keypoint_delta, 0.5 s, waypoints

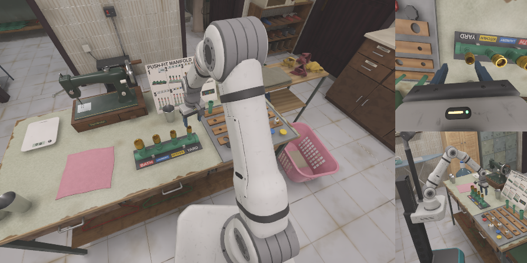R -25 636 566, -1 100 1, -86 0 -52, 65. Camera 805, 0 78 62, 100 0 0

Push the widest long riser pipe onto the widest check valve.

R647496621498499510485499537
